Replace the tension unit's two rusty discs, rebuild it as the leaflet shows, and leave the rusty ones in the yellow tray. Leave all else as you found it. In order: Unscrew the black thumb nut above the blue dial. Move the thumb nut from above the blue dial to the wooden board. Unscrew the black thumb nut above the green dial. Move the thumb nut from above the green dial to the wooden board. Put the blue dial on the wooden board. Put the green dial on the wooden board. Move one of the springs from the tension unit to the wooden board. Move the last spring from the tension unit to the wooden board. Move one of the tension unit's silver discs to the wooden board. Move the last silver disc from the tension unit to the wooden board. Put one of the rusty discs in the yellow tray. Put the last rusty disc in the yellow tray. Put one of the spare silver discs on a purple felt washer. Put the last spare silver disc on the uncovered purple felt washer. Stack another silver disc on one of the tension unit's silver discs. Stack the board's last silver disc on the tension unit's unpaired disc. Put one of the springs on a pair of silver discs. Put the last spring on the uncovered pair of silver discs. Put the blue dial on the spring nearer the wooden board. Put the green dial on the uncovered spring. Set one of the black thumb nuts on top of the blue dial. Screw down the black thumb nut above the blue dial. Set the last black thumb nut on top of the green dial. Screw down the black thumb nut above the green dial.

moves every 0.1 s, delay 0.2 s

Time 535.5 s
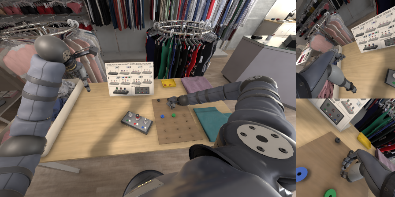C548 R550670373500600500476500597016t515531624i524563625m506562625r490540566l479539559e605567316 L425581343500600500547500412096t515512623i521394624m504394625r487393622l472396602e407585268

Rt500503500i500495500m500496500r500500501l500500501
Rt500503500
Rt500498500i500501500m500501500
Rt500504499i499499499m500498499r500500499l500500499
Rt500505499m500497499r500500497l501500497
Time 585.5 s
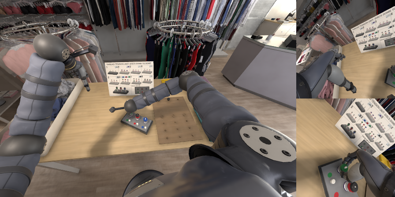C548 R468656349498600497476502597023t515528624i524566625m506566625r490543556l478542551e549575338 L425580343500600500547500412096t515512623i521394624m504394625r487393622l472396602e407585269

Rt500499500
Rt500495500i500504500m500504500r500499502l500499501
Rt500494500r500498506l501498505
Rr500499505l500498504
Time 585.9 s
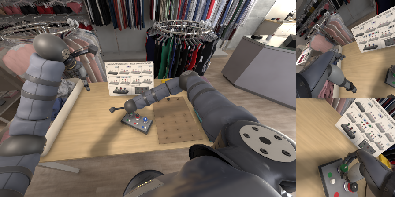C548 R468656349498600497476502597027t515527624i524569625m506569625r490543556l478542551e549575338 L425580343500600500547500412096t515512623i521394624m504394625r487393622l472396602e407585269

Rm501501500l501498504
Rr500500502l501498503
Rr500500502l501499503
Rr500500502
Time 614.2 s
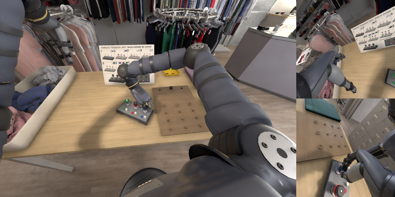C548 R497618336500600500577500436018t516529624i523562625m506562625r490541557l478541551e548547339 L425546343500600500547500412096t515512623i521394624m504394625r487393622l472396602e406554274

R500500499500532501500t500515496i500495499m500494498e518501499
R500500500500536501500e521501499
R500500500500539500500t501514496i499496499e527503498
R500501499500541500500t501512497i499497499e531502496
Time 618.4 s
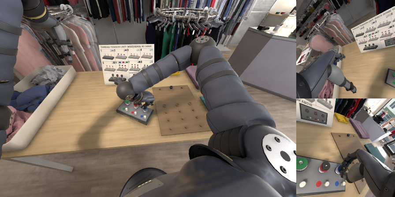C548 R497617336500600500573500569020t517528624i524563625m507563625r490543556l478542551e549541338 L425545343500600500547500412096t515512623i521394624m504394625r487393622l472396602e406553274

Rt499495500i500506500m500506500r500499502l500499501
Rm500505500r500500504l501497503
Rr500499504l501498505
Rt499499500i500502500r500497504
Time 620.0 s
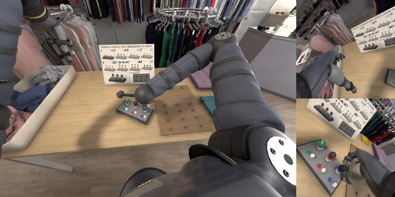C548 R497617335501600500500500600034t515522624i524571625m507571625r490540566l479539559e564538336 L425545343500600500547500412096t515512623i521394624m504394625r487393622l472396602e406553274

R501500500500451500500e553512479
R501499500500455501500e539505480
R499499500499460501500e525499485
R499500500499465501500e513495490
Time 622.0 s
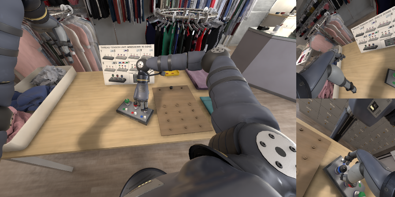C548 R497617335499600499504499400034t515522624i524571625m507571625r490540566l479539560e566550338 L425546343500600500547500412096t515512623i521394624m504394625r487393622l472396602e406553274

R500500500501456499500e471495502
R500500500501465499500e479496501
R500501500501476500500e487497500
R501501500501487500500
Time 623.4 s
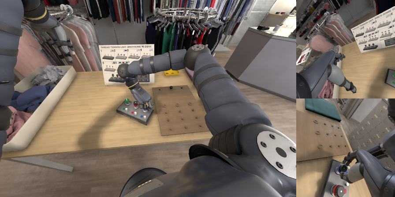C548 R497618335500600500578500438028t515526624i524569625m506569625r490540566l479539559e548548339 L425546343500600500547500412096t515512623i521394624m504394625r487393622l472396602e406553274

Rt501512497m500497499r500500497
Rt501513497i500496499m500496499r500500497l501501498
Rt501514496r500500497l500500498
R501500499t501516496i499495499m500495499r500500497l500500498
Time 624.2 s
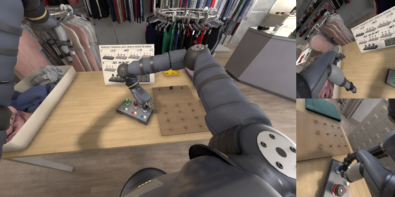C548 R497617336500600500578500438018t515530624i523564625m506563624r490540558l479540552e548548339 L425546343500600500547500412096t515512623i521394624m504394625r487393622l472396602e406553274

Rr499501499
hold
R501501499500503500500
R501501499500509500500i500494498r500502499l500501499
R501501499500518500500
R501501499500527500500
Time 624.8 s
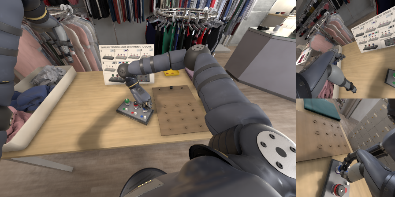C548 R497618336500600500576500435018t515530624i523564625m506563624r490541557l478541551e548548339 L425546343500600500547500412096t515512623i521394624m504394625r487393622l472396602e406553274

R501501499500534500500e520502499
R501500499500539500500e525501498
R501500499499541500500e529502497
R501501499499541500500e531502496
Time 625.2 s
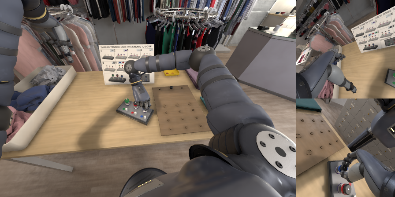C548 R497617336500600501541501409018t515530624i524563624m506563624r490543556l478542551e554549339 L425545343500600500547500412096t515512623i521394624m504394625r487393622l472396602e406553274

R500500499500541500500e533501494
R500500499500542500500t504516495i499495499m500494498e536501491
R500500499500542501500e537500489
R500500499500541501500e537499487
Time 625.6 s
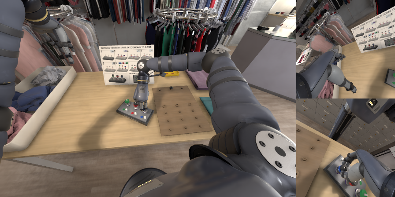C548 R497618336501600500480500402018t514530624i524563624m506564624r490543556l478542551e567551337 L425546343500600500547500412096t515512623i521394624m504394625r487393622l472396602e405554274

R500500499500541500500e534497486
R500500498500541500500e532497485
R500500499500541501500e530495484
R500500499500540501500e526493485
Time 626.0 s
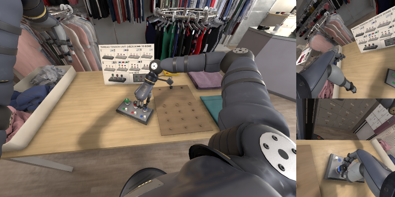C548 R497617336501600500426501433018t516531624i524563625m506564624r490543556l478542551e582549332 L425545343500600500547500412096t515512623i521394624m504394625r487393622l472396602e406553274

R500500499500538500500e520491487
R500501499500535500500
R500501499500532500500
R500501499500530500500e508504495
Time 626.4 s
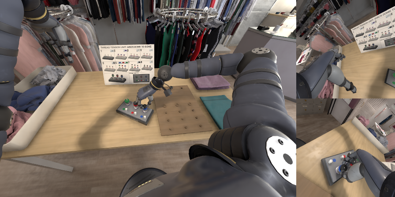C548 R497618336500600500401500486018t516531624i524563625m506564624r490543556l478542551e593546326 L425545343500600500547500412096t515512623i521394624m504394625r487393622l472396602e405553274

R500501499500530500500t502514496e507516497
R500501499500532499500e503521500
R499501500500536499500e496520505
R499501500501540500500
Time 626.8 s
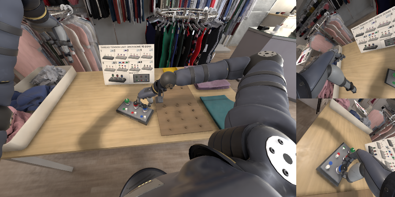C548 R497618335500600499405500532017t515531624i524563625m506564624r490543556l478542551e597548323 L425545343500600500547500412096t515512623i521394624m504394625r487393622l472396602e406553274

R499501501501542500500
R499501501500542499500
R499501501500542499500e461502522
R500501501500541499500e457501521
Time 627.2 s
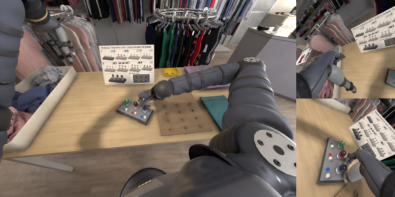C548 R497618335499600499440500580017t515531624i524563625m506564624r490543556l478542551e593555327 L425546343500600500547500412096t515512623i521394624m504394625r487393622l472396602e405554274

R500500501500541499500t504514496e453498519 Le500500499
R500500501500542498500e453499516
R500500501500542498500e452497512
R500500501500541498500e456486509
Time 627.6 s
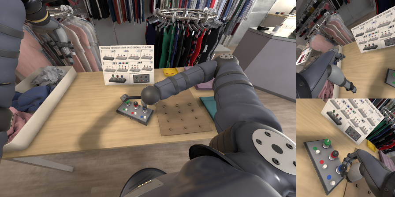C548 R497618335498600499498501600017t516531624i524563625m506564624r490543556l478542551e576555335 L425546344500600500547500412096t515512623i521394624m504394625r487393622l472396602e405554274

R500500500500538498500e459477505
R500500500500534498500e465476501
R501500501500527499500e475481499
R501499501500518499500e484487499
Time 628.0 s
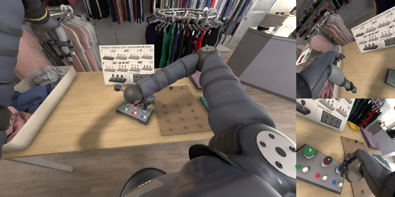C548 R497618335499600500554501584017t517531624i524563625m506563624r490543556l478542551e557549339 L425546343500600500547500412096t515512623i521394624m504394625r487393622l472396602e405553274

R501500500500509499500e492493499
Rt501514496m500495498
hold
hold
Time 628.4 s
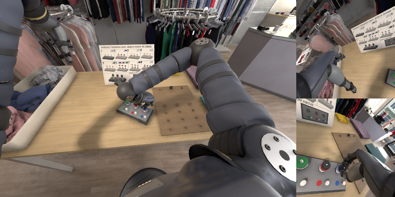C548 R497617335500600500572500569017t517531624i524563625m506563624r490543556l478542551e550542339 L425545344500600500547500412096t515512623i521394624m504394625r487393622l472396602e406553274

Rt500509497i499497499m500496499
Rt500503500i500499500m500499500
Rt500499500i500501500m500501500
Rt500498500i500502500m500502500
Rt500497500i500504500m500504500
R500500500t500496500i500505500m500505500
Rt499495500i500504500m500505500r500499502l500499501
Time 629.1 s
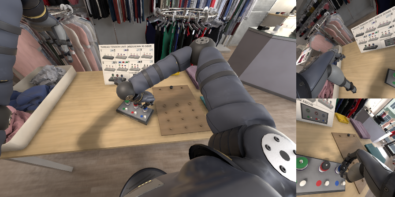C548 R497617335500600500572500569021t517528624i524565625m506564624r490543556l478542551e550542338 L425545343500600500547500412096t515512623i521394624m504394625r487393622l472396602e406553274

Ri500503501r500498506l501498505
Rt498498500m500502501r500499504l500498504
Ri500501500r500497504l501498506
Rr500498504
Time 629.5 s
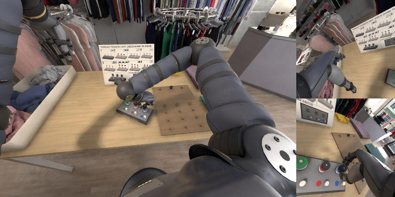C548 R497617335500600500572500569032t517523624i524570625m506570625r490542558l478541552e550542338 L425545343500600500547500412096t515512623i521394624m504394625r487393622l472396602e406553274

Rl501500504
R500500500500498500500l500500502
R500500500500491500500r500501501
R500500500500482500500r500501501
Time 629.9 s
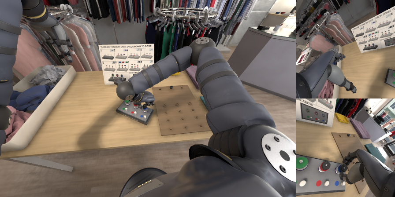C548 R497617335500600500572500569033t515523624i524571625m506571625r490539564l479539559e550542338 L425545343500600500547500412096t515512623i521394624m504394625r487393622l472396602e406553274

R501500500500470500500r500501501
R501500500500460501500e529492496
R500500500500454501500r500500501e538491494
R500499500500451500500e546495490
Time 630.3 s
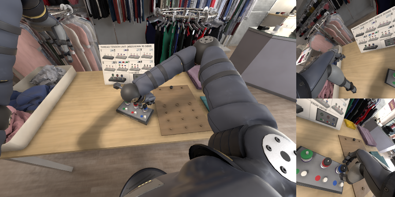C548 R497617336500600500550500587033t515523624i524571625m506571625r490540565l479539560e555541338 L425545343500600500547500412096t515512623i521394624m504394625r487393622l472396602e406553274

R500499499500450500500e553499486
R500499500500449501500e556502481
R500500500500449501500e553503479
R501500500500451501500e543503479
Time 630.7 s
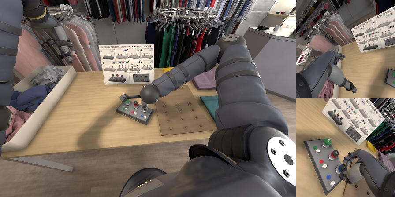C548 R497617335501600500479501598033t515523624i524571625m506571625r490540566l479539560e573539334 L425545343500600500547500412096t515512623i521394624m504394625r487393622l472396602e406553274

R500500500500457501500e528497483
R500500500500464501500e513489488
R500499501499467500500e503484493
R500499502499471500500e499487497
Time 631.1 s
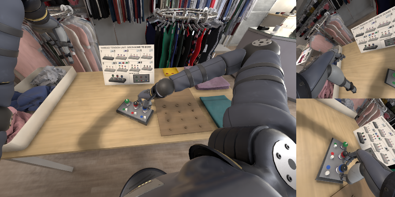C548 R497618335501600500419501559033t515523624i524571625m506571625r490540566l479539560e591539326 L425546343500600500547500412096t515512623i521394624m504394625r487393622l472396602e405554274

R500499502500474501500e501500500
R500500501501475501500e504514501
R500500500500475500500e505523503
R500500500500471500500e502530505
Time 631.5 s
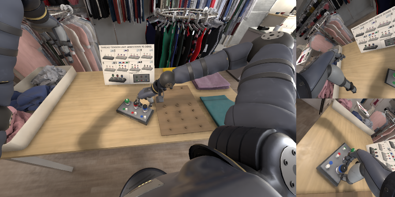C548 R497618336501600500402501517033t515523624i524571625m506571625r490540566l479539560e592535324 L425546343500600500547500412096t515512623i521394624m504394625r487393622l472396602e406553274

R500500500500466500500e495526508
R500501499500461500500e485517512
R499500499500456500500e475510516
R499500500500451500500e466507518
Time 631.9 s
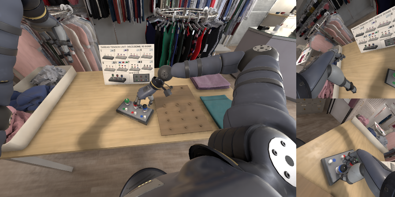C548 R497617336501600500404501474033t515523624i524571625m506571625r490540566l479539560e592545326 L425545343500600500547500412096t515512623i521394624m504394625r487393622l472396602e405553274

R499500500500449500500e460505518
R500500500500449500500e459503516
R500500500500449500500e456501514
R501500500500449499500e456499511
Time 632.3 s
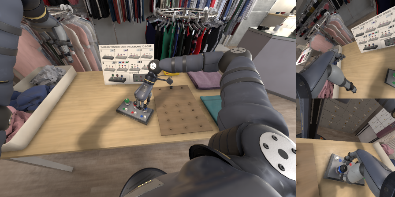C548 R497617335500600500445500416033t515523624i524571625m506571625r490540566l479539560e579549334 L425545343500600500547500412096t515512623i521394624m504394625r487393622l472396602e406553274

R501500500501450499500e458498508
R500500500501451499500e462496505
R500500500501453499500e467496503
R500500501501458499500e474496501
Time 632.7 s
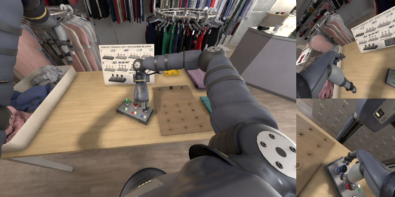C548 R497617335499600499519500402033t515523624i524571625m506571625r490540566l479539560e561549339 L425545343500600500547500412096t515512623i521394624m504394625r487393622l472396602e406553274

R501500500501468499500e482496500
R501500500501479500500e490497500
R500500501501490500500
hold
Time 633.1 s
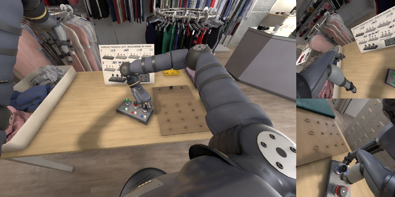C548 R497617335500600499572499431033t515523624i524571625m506571625r490540566l479539560e550548339 L425545343500600500547500412096t515512623i521394624m504394625r487393622l472396602e406553274

R500500500
Rt500504500i500496500m500496500
Rt500505499i500499500m500497499r500500499
Rt500501500m500499500r500501500
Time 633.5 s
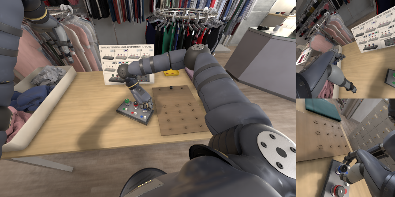C548 R497618335500600500578500438033t515523624i524571625m506571625r490540566l479539560e548548339 L425546343500600500547500412096t515512623i521394624m504394625r487393622l472396602e406553274

Rt500502500i500499500m500498500r500501500
Rt501508498i499495499m500496499r500500498l500501498
Rt501515496i499492498m500493497r500500497l501500497
Rt501512497i499495499m500495498r500500497l501501497
Rt501513497i500496500m500496499r500500497l501501497
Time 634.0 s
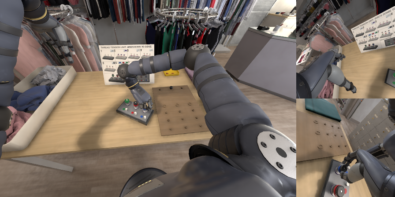C548 R497618336500600500578500438023t515528624i523566625m506565624r490541565l479539558e548548339 L425546343500600500547500412096t515512623i521394624m504394625r487393622l472396602e406553274

Ri500496499r500500497
Rt501514496i499494499m499494499r500500497l500500498
R501500500t502516496r500500497l500500498
Ri499494499l500500498
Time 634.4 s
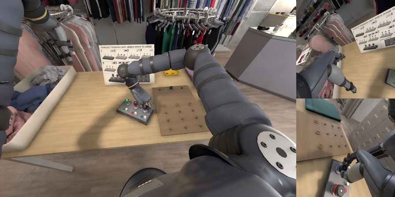C548 R497618336500600500578500438019t515530624i524563624m506563624r490541561l479540555e548548339 L425546343500600500547500412096t515512623i521394624m504394625r487393622l472396602e406553274

Rm500494498r500501497l500500498
Rl500501498
R501501499t502514496m500495498
R501501499500502500500t502512496i500495498r499501499l500501499
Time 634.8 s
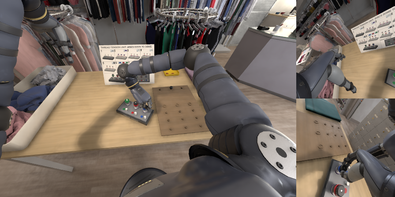C548 R497618336500600500578500438018t515530624i523563625m506563624r490541558l479540552e548548339 L425546343500600500547500412096t515512623i521394624m504394625r487393622l472396602e406553274

R501501499500508500500i500496499m500496499
R501501500500516500500t501512497r500501499
R501501500500525500500t502514496i499495499r500501499
R501501499500533500500t502515496m500495498e519502499
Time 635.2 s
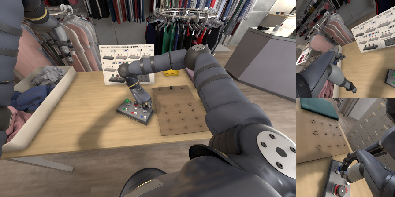C548 R497618336500600500573500431018t515529624i524563625m506563624r490542556l478542551e549548339 L425546343500600500547500412096t515512623i521394624m504394625r487393622l472396602e406553274

R501501500500538500500e524501498
R501501500500540500500t502514496e529502497
R501500499500541501500t502513496e532502496
R501500499500541501500e535501494
